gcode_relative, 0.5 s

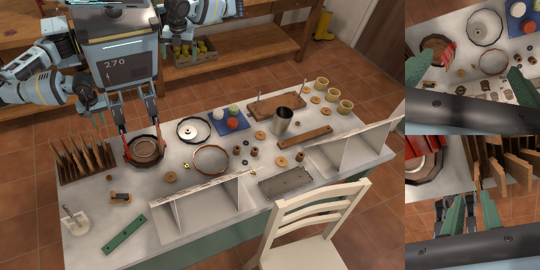R 371 -194 203, 1 1 -100, 2 -100 -1, 24. L 361 186 430, 0 0 -100, 49 87 0, 110. Base. Camera 1258 -109 1094, -57 26 -78, 39 92 3

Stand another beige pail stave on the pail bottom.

T1 G91 G1 X-3.6 Y-7.7 Z-4.5 A-0.2 B0.1 C0.6 S24.0
